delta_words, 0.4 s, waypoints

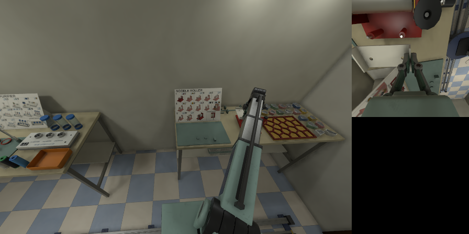R 550 659 679, 0 100 1, -10 1 -99, 3. Base. Camera 791, 0 69 72, 100 0 0

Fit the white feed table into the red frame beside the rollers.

R right 7 down 2 near 1 tipaway 0 close 3
